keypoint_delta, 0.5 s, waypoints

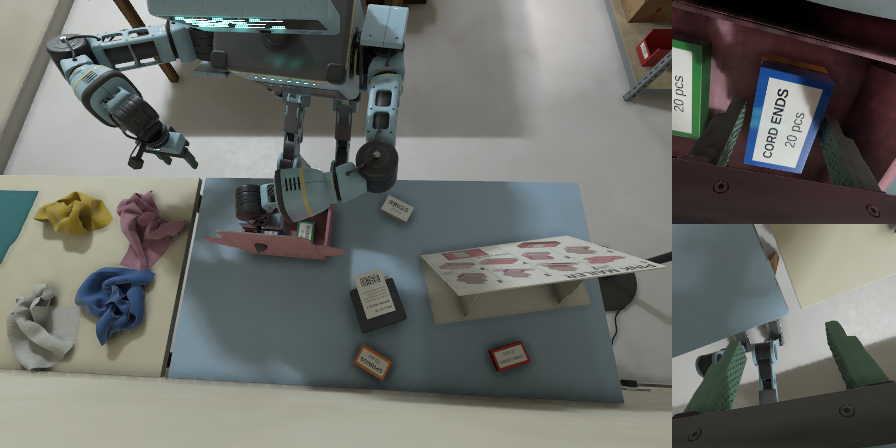R -487 830 492, 0 100 0, -98 0 20, 70. L -244 941 319, 1 100 0, -100 1 10, 64. Base. Camera 980, -6 94 34, 100 6 0

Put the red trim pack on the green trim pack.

L500475502500500500500500500
